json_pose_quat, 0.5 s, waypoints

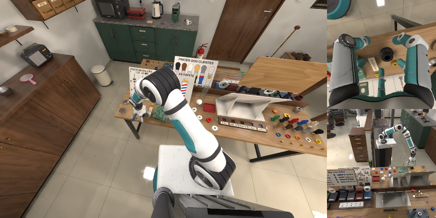R 473 395 65, 10 2 -99, 96 26 11, 90, tips 0 -53 147, 51 -16 146, 31 43 147, -31 43 146, -51 -16 147. Base. Camera 12 192 888, 54 2 -84, 3 -100 0
{"arm": {"position": [0.473, 0.395, 0.065], "rotation": [0.034, 0.606, 0.794, 0.041], "gripper": 0.090, "thumb": [0.000, -0.053, 0.147], "index": [0.051, -0.016, 0.146], "middle": [0.031, 0.043, 0.147], "ring": [-0.031, 0.043, 0.146], "little": [-0.051, -0.016, 0.147]}, "base": [0.000, 0.000, 0.000]}

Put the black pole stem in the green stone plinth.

{"arm": {"position": [0.475, 0.393, 0.024], "rotation": [0.031, 0.610, 0.791, 0.043], "index": [0.051, -0.016, 0.147], "ring": [-0.031, 0.044, 0.147]}}
